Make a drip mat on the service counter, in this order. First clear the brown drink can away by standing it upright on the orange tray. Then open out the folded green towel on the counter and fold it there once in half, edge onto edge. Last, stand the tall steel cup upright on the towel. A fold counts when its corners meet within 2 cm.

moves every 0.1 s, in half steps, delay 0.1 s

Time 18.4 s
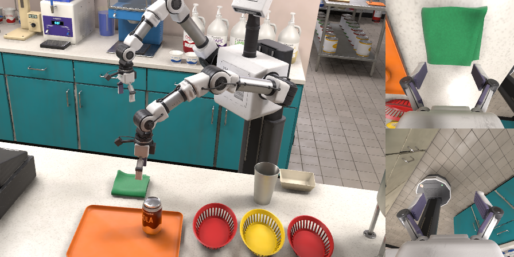C527 R430709722500600500440500580096e479604760 L460732603494600496507504600090e527650644

L502550502
L502544502
L504536501
L504524501
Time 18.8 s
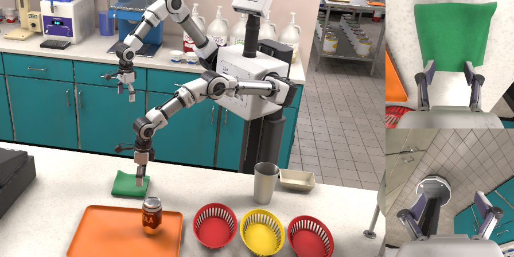C527 R430709722500600500440500580096e479604760 L460742603495600496507504600060e525656643

L504512501
hold
hold
hold
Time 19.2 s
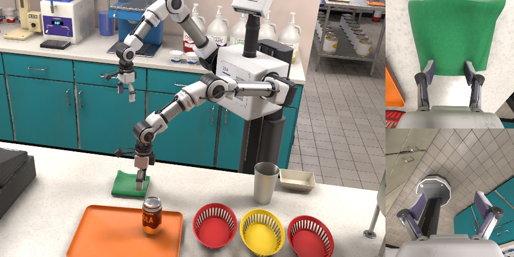C527 R430709722500600500440500580096e479604760 L460744603495600496507504600060e525657643

hold
L502500502
L502504502
L504508501
L504512501
L504514501
L504496501
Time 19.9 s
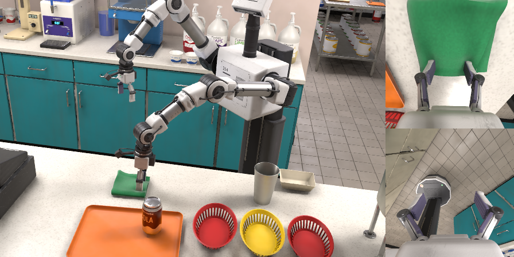C527 R430709723500600500440500580096e478604760 L460746604494600496507504600060e525658643

hold
L502498500
hold
hold
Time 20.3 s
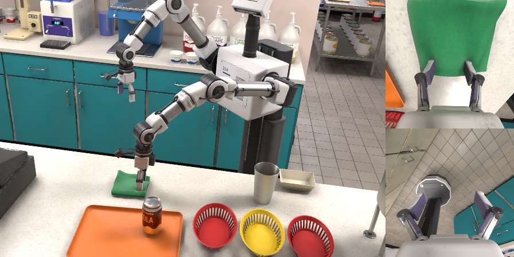C527 R430709722500600500440500580096e478604760 L460745603495600496507504600060e525658643

hold
L509500503
L530502511
L556502520500502500500
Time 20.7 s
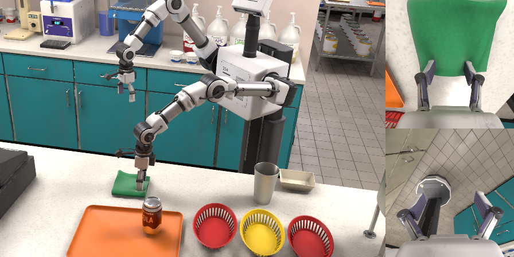C527 R430709722500600500440500580096e478604760 L462745604494600496507504600060e526655643

L573500527500504500500
L580498530500504500500
L582500532
L582502530500502498500
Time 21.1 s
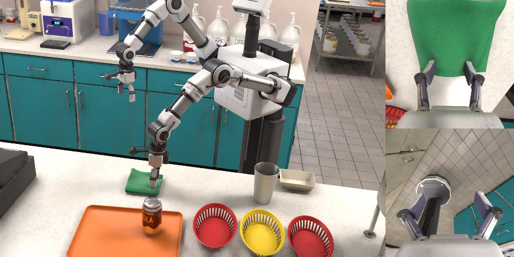C527 R430709723500600500440500580096e478604760 L477745610493600496509505599060e530639645

L582502530500504498500
L582500530
L582500530
L582502530500502498500
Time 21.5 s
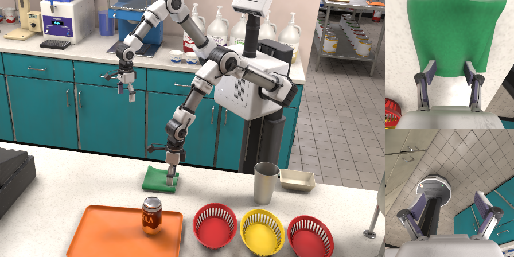C527 R430709723500600500440500580096e478604760 L493745616493600496510505599060e536628647

L582502530500504498500
L580502530502504498500
L575502527
L567502524500502498500
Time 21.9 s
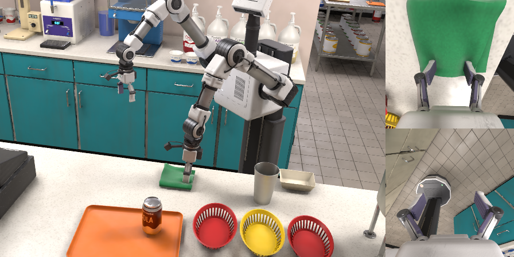C527 R430709723500600500440500580096e478604760 L509745621493600496513505599060e542621647

L552502520500502498500
L537502514
L519502507
hold
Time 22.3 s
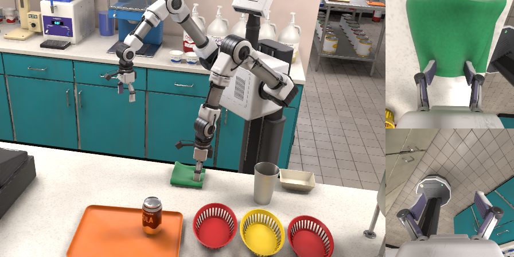C527 R430709723500600500440500580096e478604760 L517745624494600496514505599060e545619646

hold
L502496502500500500476
L503480504503500495500
L503464508507500491500
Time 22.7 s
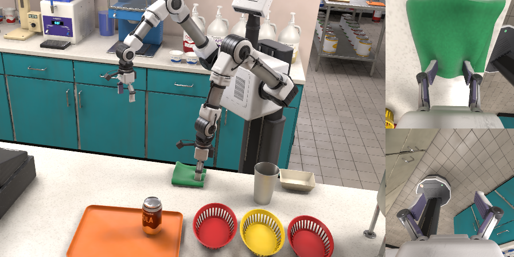C527 R430709722500600500440500580096e478604760 L517744625495600497514504599037e545617646

L512458522507502491497
L521460541503502493490
L529474552501500496505
L528486550502500498509
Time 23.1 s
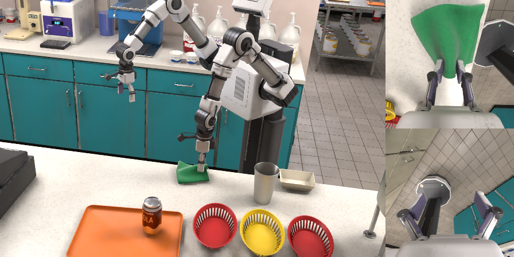C527 R430709722500600500440500580096e478604760 L521737632500600499514501599027e546611655

L522494539502500500500
L517496528
L511498517
L505498507
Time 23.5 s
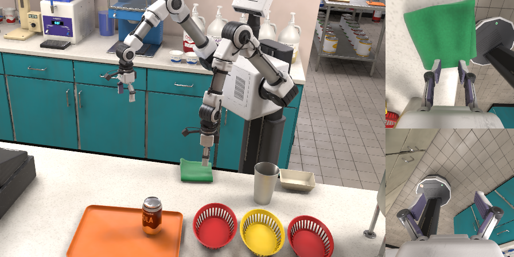C527 R430709722500600500440500580096e478604760 L524736638500600499514500599036e546609661

hold
hold
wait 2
L501500504
hold
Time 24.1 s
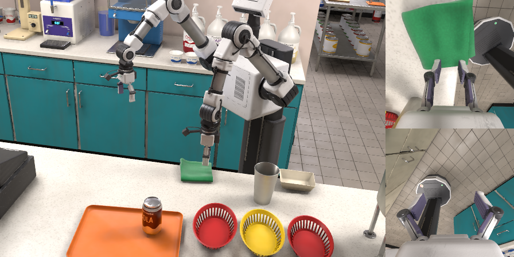C527 R430709722500600500440500580096e478604760 L524736638500600500514500599036e546609661

hold
hold
L494510489
L488522476
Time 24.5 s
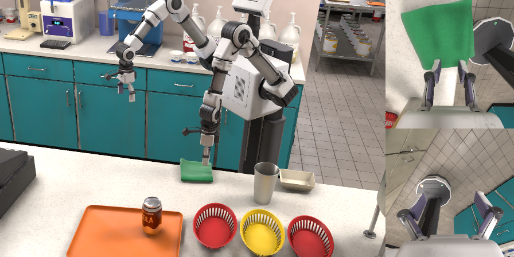C527 R430709723500600500440500580096e478604760 L524737638500600500514500599036e545610660

L483528470
L483526472
L486520478
L492514485
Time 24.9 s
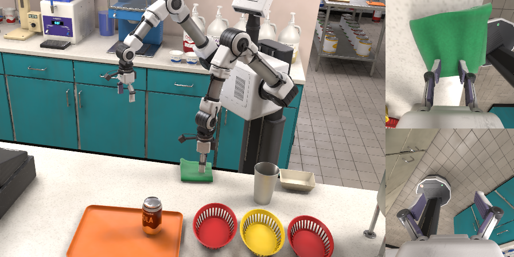C527 R430709722500600500440500580096e478604760 L520742632500600501514499599036e544615653

L497506492
hold
hold
L502500502
hold
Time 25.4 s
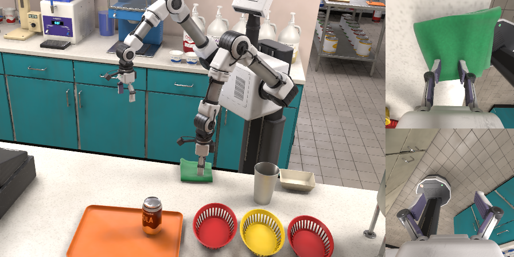C527 R430709722500600500440500580096e478604760 L519743631500600500514500599036e543616651

L502502502
L502506502
L502510502
L502510502
L502512502
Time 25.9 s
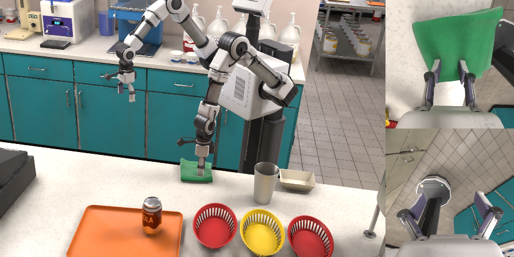C527 R430709722500600500440500580096e478604760 L519745631500600500514500599036e542618651

L502498502
hold
hold
hold
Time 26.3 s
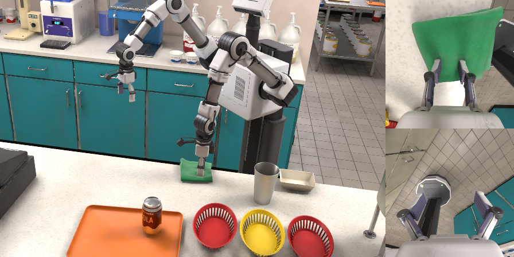C527 R430709722500600500440500580096e478604760 L519744631500600500514500599036e543617651

hold
hold
L497500496
L485500482500506500500
L473500468500512500500
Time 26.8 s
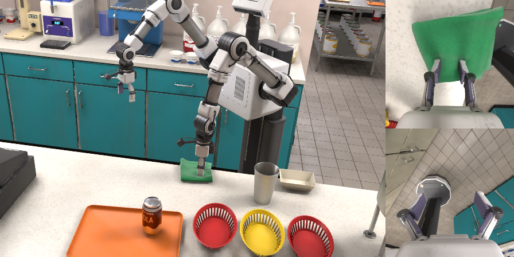C527 R430709723500600500440500580096e478604760 L519744630500600500515500599036e543618650

L467502459500516500500
L467502459500516502500
L475500468498512502500
L482500477498508500500
